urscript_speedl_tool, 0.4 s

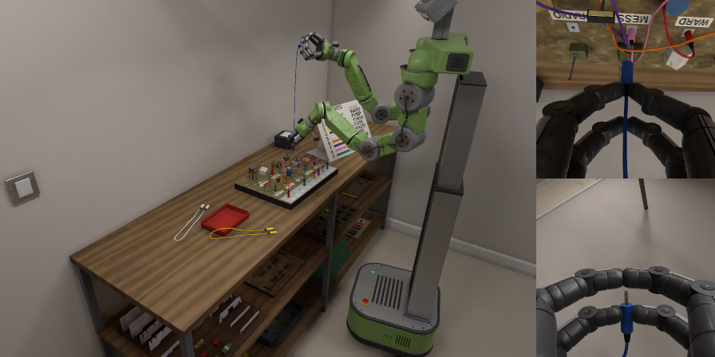R 147 234 1716, -87 -34 -35, 9 -82 57, 0, tips 18 -7 129, 18 4 129, -18 12 130, -18 -11 130. L 120 725 1786, -53 77 36, -57 -1 -82, 2, tips 18 9 147, 18 -9 147, -18 -5 146, -18 7 146. Base. Camera 921, 0 47 89, 100 0 0

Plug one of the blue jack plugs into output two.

speedl(in_tool([-0.013, -0.022, 0.002, 0.06, 0.03, -0.08]), a=5) # right
rq_move(255) # right
set_thumb([0.000, 0.000, 0.000]) # right
set_index([0.000, 0.000, 0.000]) # right
set_middle([0.000, 0.000, 0.000]) # right
set_ring([0.000, 0.000, 0.000]) # right
speedl(in_tool([0.008, 0.016, -0.007, -0.01, -0.01, 0.00]), a=5) # left
rq_move(255) # left
set_thumb([0.000, -0.004, 0.000]) # left
set_index([0.000, 0.004, -0.003]) # left
set_middle([0.000, 0.006, -0.001]) # left
set_ring([0.000, -0.006, -0.001]) # left
set_base([0.000, 0.000, 0.000])
